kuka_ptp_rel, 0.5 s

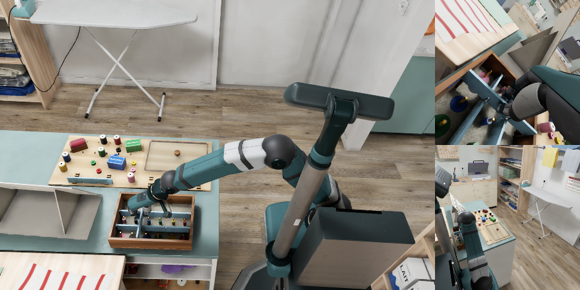R joints -88 37 91 13 -5, 70 656 70, 6 4 -100, -4 100 3, 0, tips 16 39 124, 22 54 125, 5 54 125. Torso joints 588. Base. Camera -547 415 1133, 68 -2 -73, 4 -100 6

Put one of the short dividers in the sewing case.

PTP_REL {A1 0.08, A2 0.23, A3 0.15, A4 -0.38, A5 -0.06}
